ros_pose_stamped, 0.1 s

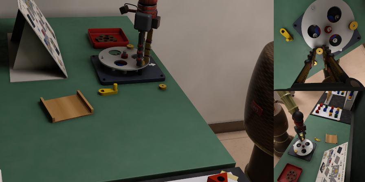R 565 -222 79, 0 0 -100, -61 -79 0, 23. Camera 1029 952 693, -31 -80 -51, -95 31 9
pose: {position: {x: 0.5646, y: -0.2219, z: 0.0795}, orientation: {x: 0.946, y: -0.323, z: 0.001, w: 0.000}}
gripper: {position: 0.0231}

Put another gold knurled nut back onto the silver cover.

pose: {position: {x: 0.5639, y: -0.2214, z: 0.0787}, orientation: {x: 0.909, y: -0.416, z: 0.001, w: 0.000}}
gripper: {position: 0.0151}
